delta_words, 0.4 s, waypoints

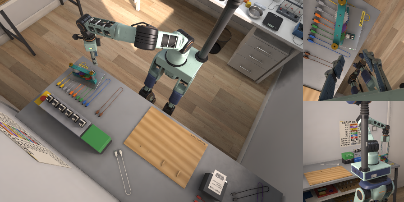R -248 972 701, 0 100 -1, -12 0 99, 60. Base. Camera 1173, 10 91 40, 99 -11 0

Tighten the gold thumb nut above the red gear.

R right 2 up 2 away 7 ccw 1 close 1 B500500500
